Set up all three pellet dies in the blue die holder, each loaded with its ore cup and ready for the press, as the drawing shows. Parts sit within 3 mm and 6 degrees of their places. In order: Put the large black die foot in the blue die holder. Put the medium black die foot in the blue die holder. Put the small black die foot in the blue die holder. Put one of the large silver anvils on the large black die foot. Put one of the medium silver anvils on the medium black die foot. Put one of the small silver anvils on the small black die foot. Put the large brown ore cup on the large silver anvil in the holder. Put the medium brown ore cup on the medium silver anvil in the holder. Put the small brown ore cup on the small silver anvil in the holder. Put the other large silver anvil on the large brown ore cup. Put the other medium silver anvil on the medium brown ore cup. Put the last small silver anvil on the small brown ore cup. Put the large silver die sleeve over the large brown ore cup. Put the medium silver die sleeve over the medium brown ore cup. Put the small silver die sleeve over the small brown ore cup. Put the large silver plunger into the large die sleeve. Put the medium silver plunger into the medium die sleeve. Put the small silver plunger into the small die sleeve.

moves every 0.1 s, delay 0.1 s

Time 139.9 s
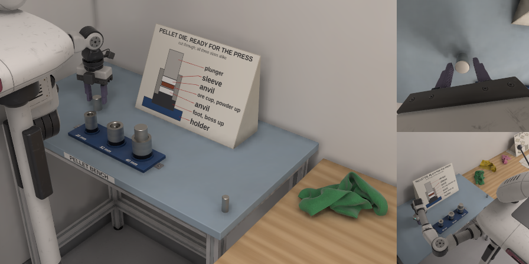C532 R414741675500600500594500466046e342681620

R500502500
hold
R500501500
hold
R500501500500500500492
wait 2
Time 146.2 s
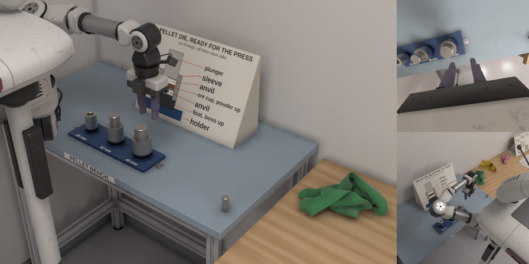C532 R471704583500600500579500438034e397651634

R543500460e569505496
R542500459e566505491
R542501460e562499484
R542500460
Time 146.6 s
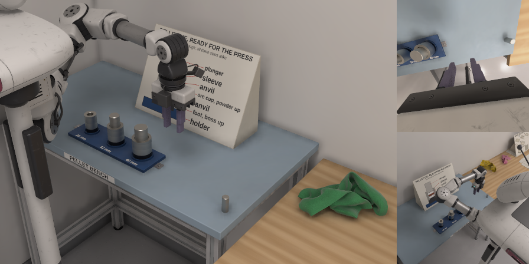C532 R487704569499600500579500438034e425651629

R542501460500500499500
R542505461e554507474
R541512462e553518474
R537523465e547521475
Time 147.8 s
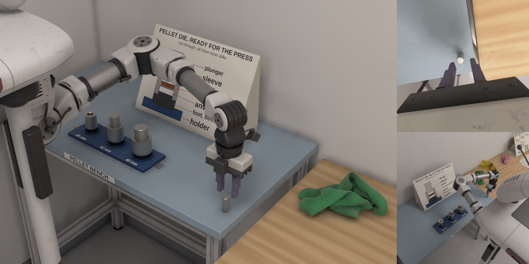C532 R518732539500600500579500438034e463666610

hold
hold
R497511502
R495521504
R496521503
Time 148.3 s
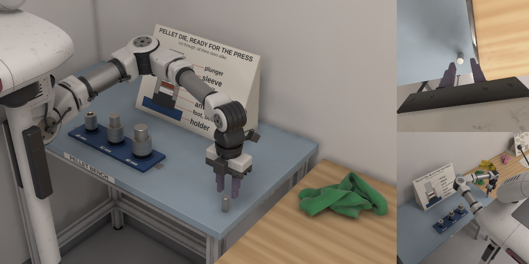C532 R517735540500600500579500438034e462668611

R499514501
R500508500
R500505500500500500478
R500504501
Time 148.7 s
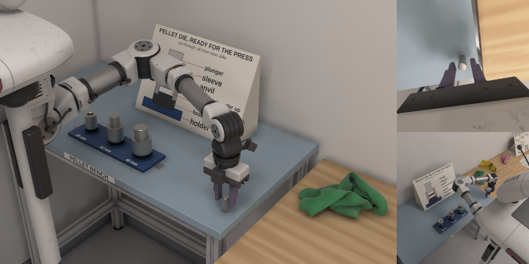C532 R516741540500600499579500438034e463670611

hold
R500501500
hold
hold
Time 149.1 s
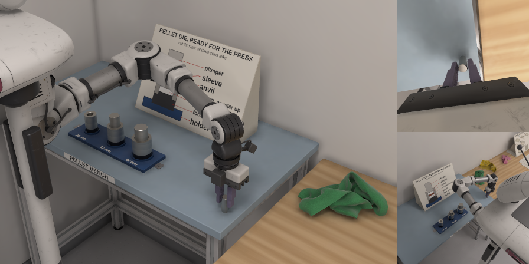C532 R516741540500600500579500438018e463671611

hold
R500500500500500500493
R500500500500500500504
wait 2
R500488500500500500490
R499475500
R497459502
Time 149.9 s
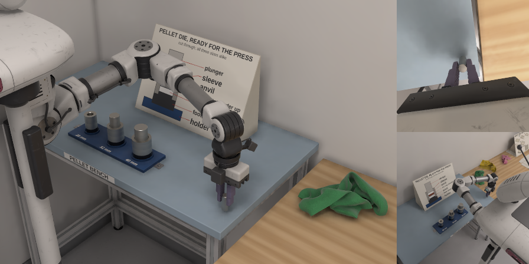C532 R516737540500600500579500438018e462668611

R494449506
R488446511
R481450517
R473459524
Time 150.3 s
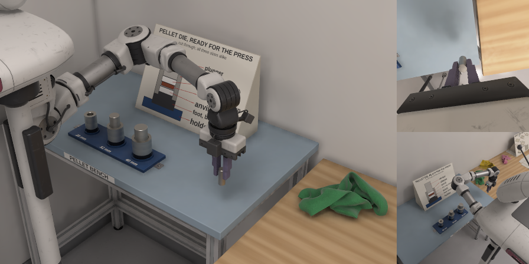C532 R510713546501600500579499438018e455658615

R466469530
R461481535
R459490538
R458497540
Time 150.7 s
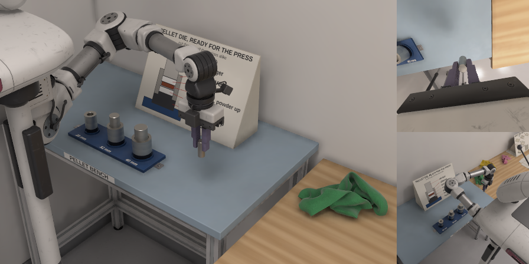C532 R494706561501600500579499438018e436654626

R457499540
R457500539
R457501539500500501500
R457501539
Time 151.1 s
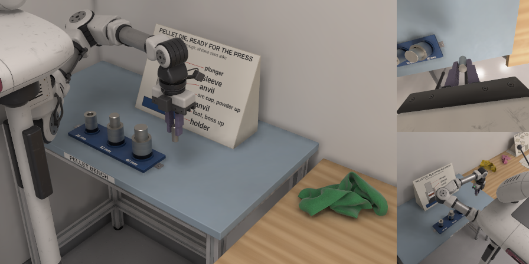C532 R479706575501600500579499438018e412658635

R457500540
R457500540e433510501
R456501540e431503493
R456500539500500501500e432503488
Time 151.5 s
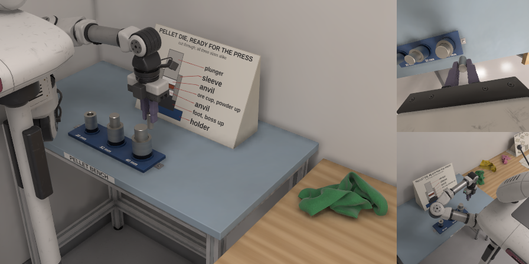C532 R461706591501600500579499438018e384662636

R457500539e432498481
R457500539e435499476
R457500539e438497471
R457500539e445502470
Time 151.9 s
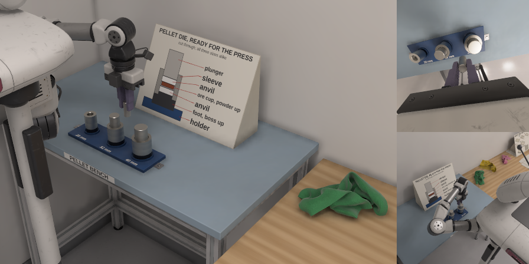C532 R441706610501600500579499438018e356663627

R457501539e451499467
R457503539e457499466
R457506539500500501500e463506470
R459514536
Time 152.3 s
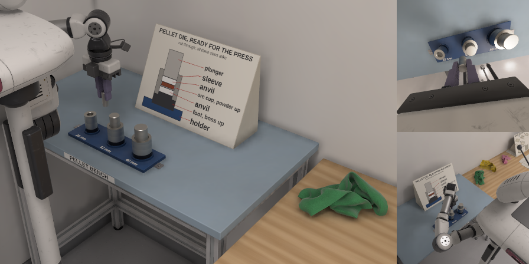C532 R423708626501600499578499438018e337664613

R463522532
R476527522
R489526511
R497517503
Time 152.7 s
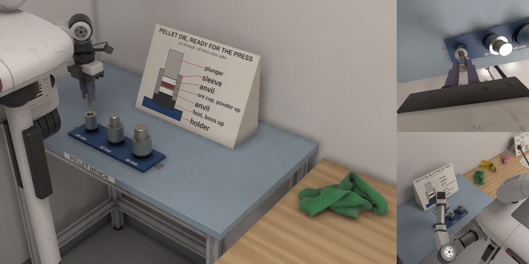C532 R415718634500600499578499438018e330673608

hold
hold
hold
hold
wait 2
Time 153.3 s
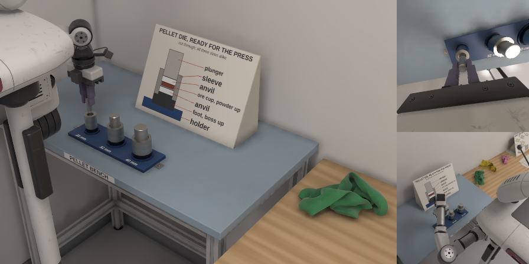C532 R415719634500600500578500438018e330674607

R500503500
R500506501
R500508501
R500507500
R500506500
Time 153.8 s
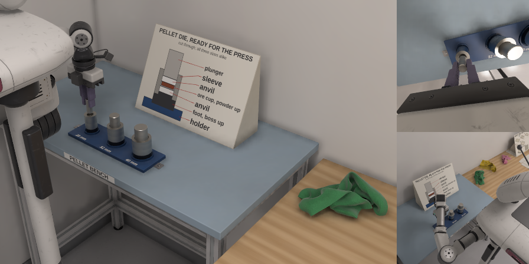C532 R415722634501600500578499438018e330675607

R500506500
R500506500
R500505499
R500504499
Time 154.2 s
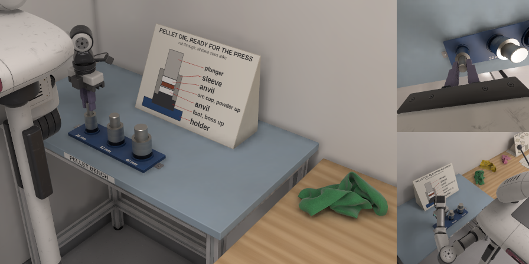C532 R415724634500600500578500438018e329676607

R500503500
R500502500
hold
hold
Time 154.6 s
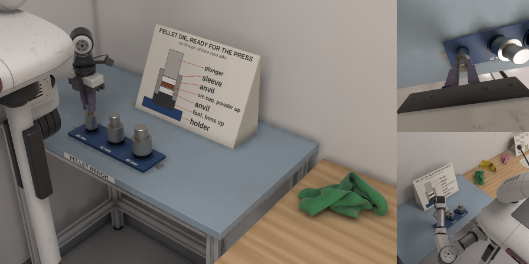C532 R415725634501600500579500438018e329677607

R500500500500500501515
hold
hold
hold
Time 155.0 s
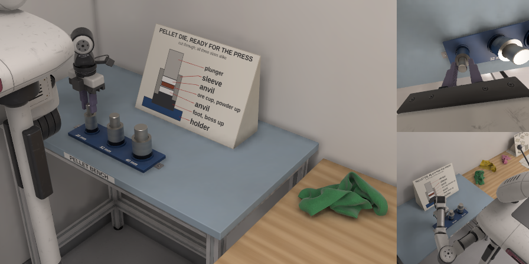C532 R415725634500600500579500438033e330676608

hold
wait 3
R500490500
R500477499
R498461496500500499500
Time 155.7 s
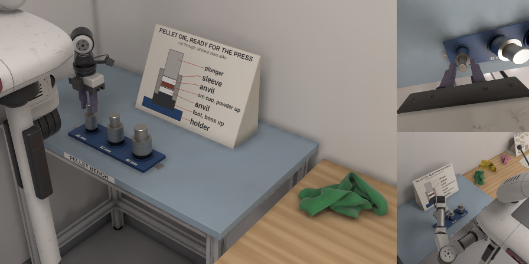C532 R415722634500600500579500438033e330674608

R494453492e497466488
R485460481e487463473
R477473470e480476464
R476487469e478496466
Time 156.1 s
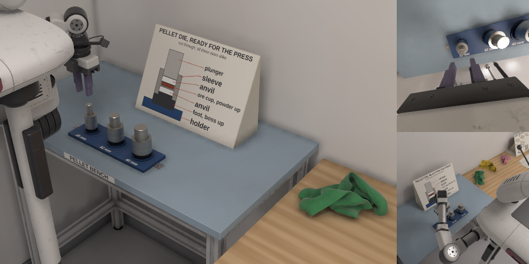C532 R410706628500600500579500438033e325662598

R481496477
R490500487
hold
hold
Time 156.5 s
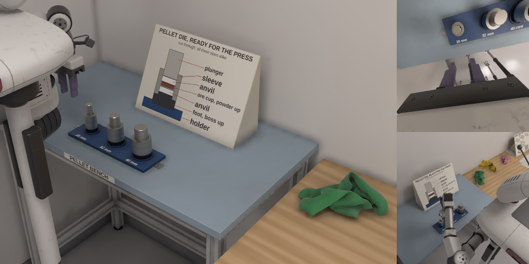C532 R404704620500600500579500438033e321663591

hold
hold
hold
hold
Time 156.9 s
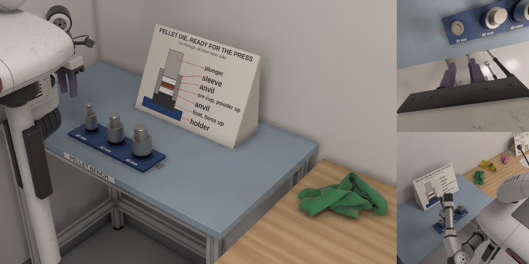C532 R404704620500600500579500438033e321663591

hold
hold
hold
hold
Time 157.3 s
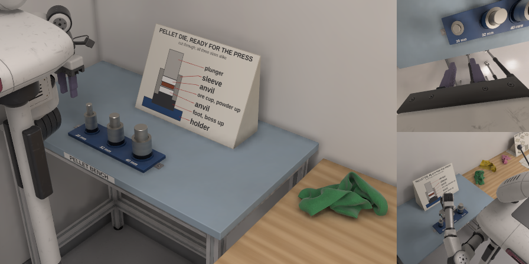C532 R404704620500600500579500438033e321663592

hold
hold
hold
hold
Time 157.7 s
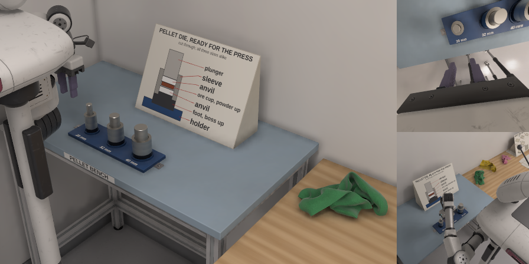C532 R404704620500600500579500438033e321663592

done
